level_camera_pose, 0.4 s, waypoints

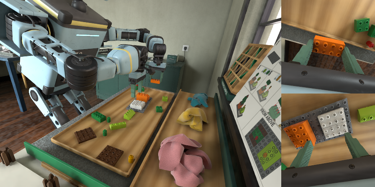R -1 290 695, 1 100 -1, -40 0 -91, 72. L 127 286 944, 0 100 0, -95 0 31, 63. Base. Camera 373, 3 39 92, 100 -7 0
R500573424501600499460500409072 L532571486500600500405500531063 B500500500

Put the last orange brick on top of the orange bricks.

R478574392500600500440500420075 L532571486500600500405500531053
